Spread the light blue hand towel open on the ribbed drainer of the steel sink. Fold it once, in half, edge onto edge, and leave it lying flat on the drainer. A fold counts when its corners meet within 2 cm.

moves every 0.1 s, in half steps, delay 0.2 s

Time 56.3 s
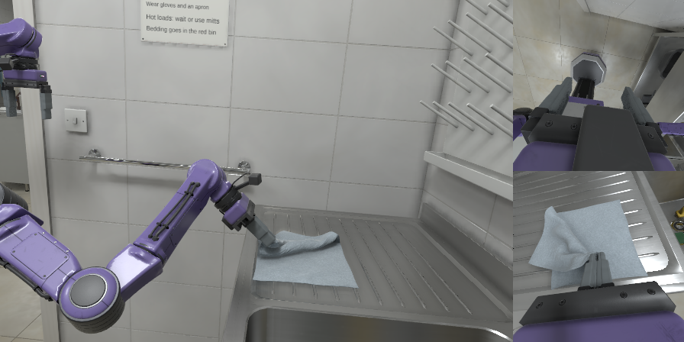C514 R515590439574567495494500400003e434594379 L338530496500600500600500493094e273508453

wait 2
R498510490
R496522482
R496530476
R497530477
R497526479
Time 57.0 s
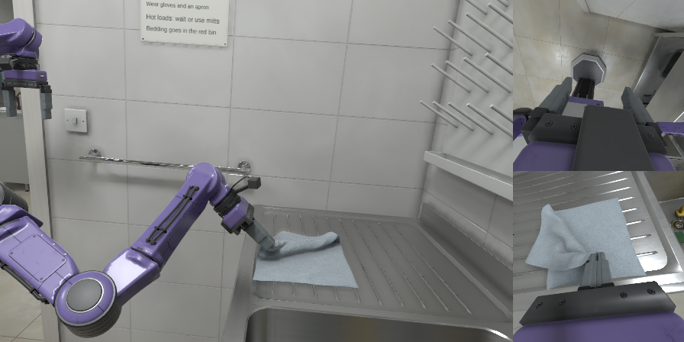C514 R514592437574567495493500400003e432596377 L337530496500600500600500493094e273508453

R497524484
R497518488
hold
hold
hold
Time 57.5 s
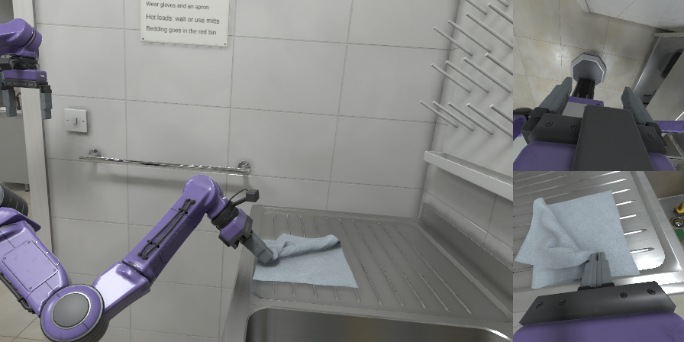C514 R514598433574567495493500400003e429599375 L337530496500600500600500493094e273508453

hold
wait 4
R500498500500500500513
R499496498500500500529
hold
R498494496500500500503
